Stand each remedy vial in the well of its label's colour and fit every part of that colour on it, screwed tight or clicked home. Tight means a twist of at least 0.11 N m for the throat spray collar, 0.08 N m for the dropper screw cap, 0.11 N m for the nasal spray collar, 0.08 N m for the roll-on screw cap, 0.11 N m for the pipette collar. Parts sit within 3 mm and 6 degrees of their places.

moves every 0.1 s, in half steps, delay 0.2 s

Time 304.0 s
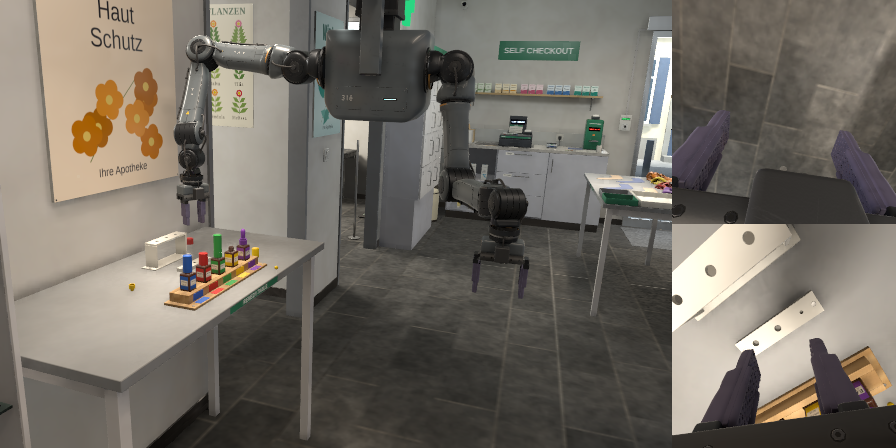C514 R382614699500600500558500582046e389473725 L599614554500600500404500529094e591565644

R466524596500408500500
R468526595500408500500
R469532593500410500500
R467538593499412502500
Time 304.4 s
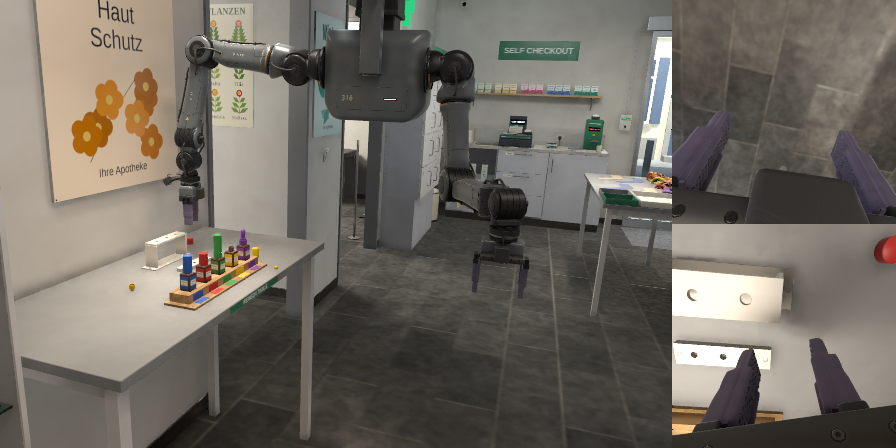C514 R376618718501600500500500600046e389474724 L599614554500600500404500529094e591565644

R470544591499422502500
R471546587500438500500
R474546576500458500500
R478544562500474500500
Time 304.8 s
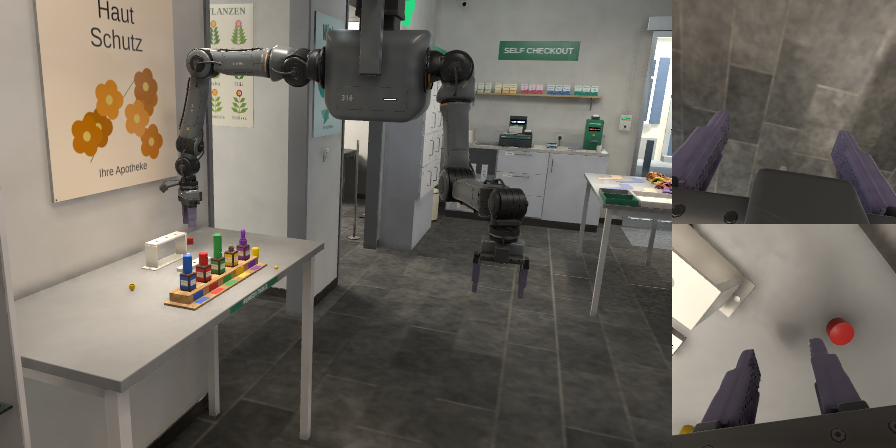C514 R369626738500600500439500579046e389484727 L599614554500600500404500529094e591565644

R486536540500488500500
R494524519499496502500
R496512505
hold
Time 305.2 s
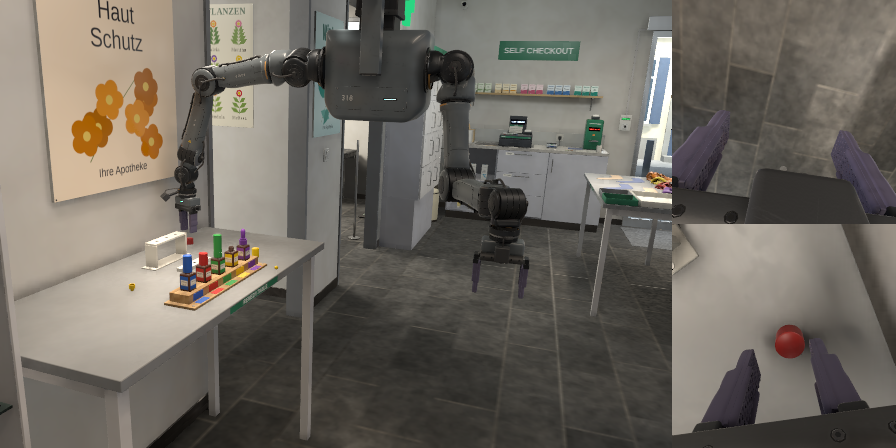C514 R364636752501600500423501563046e392497732 L599614554500600500404500529094e591565644

hold
R500500500
R500500500500498500500
R500504500500488500500
R500508500500478500500
